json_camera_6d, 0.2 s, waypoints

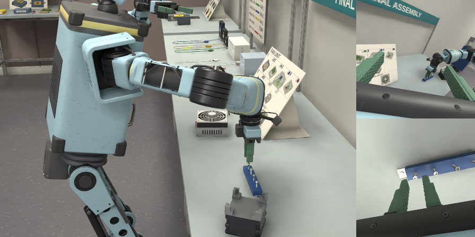R 233 124 1467, 2 92 39, 6 39 -92, 26. L 10 -438 1803, 75 30 -59, -65 18 -74, 110. Base. Camera 756, -2 -92 -39
{"right": {"position": [0.233, 0.124, 1.467], "rotation": [0.998, -0.042, 0.051, 0.063, 0.390, -0.919], "gripper": 0.026}, "left": {"position": [0.010, -0.438, 1.803], "rotation": [0.118, -0.936, -0.332, -0.651, 0.180, -0.738], "gripper": 0.110}, "base": [0.000, 0.000, 0.000]}

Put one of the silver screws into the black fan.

{"right": {"position": [0.235, 0.140, 1.474], "rotation": [0.998, -0.041, 0.052, 0.064, 0.389, -0.919], "gripper": 0.026}, "left": {"position": [0.011, -0.437, 1.803], "rotation": [0.102, -0.937, -0.333, -0.652, 0.190, -0.734], "gripper": 0.110}, "base": [0.000, 0.000, 0.000]}
